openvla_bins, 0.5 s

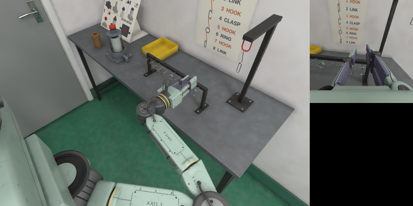R 146 -93 778, 72 -55 42, 68 45 -58, 26. Base. Camera 738, -5 -66 -75

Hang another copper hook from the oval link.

80 127 193 119 132 120 56 128 128 128
